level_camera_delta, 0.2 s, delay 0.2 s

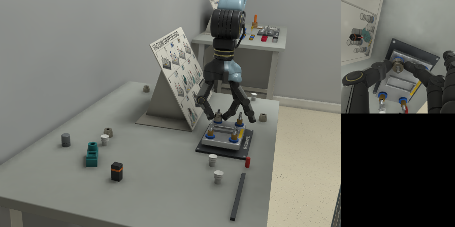R 171 425 1139, 1 100 0, 100 -1 4, 24, tips 0 -25 175, 30 101 174, 0 22 177, -30 101 174. Base. Camera 488, 2 35 93, 100 -5 0

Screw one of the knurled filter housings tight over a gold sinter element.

R500487500500500500518t500489501i500514491m500510501r500514491 B500500500
